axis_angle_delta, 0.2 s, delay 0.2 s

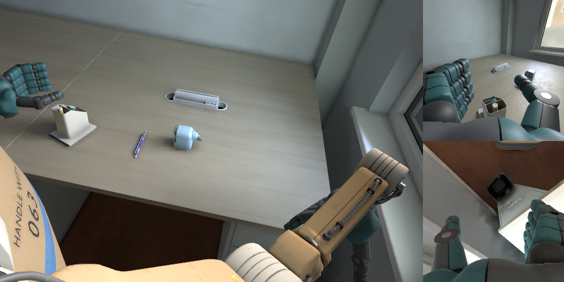R 661 -241 942, 0 0 -100, 0 100 0, 156, tips 0 -96 181, 43 93 184, 14 93 184, -14 93 184, -43 93 184. L 254 664 977, 100 8 -1, 8 -100 0, 101, tips 0 64 181, 43 -63 184, 14 -63 184, -14 -63 184, -43 -63 184. Camera 132 -358 1616, 48 56 -67, 82 -57 11

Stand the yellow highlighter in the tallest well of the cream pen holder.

right position: 0.0 0.0 0.0
left position: 0.0 0.0 2.9; rotation: -0.20 -0.97 -0.16 0.4; gripper: 15.6; thumb: 0.0 2.9 0.1; index: 0.0 -2.9 0.0; middle: 0.0 -2.9 0.0; ring: 0.0 -2.9 0.0; little: 0.0 -2.9 0.0
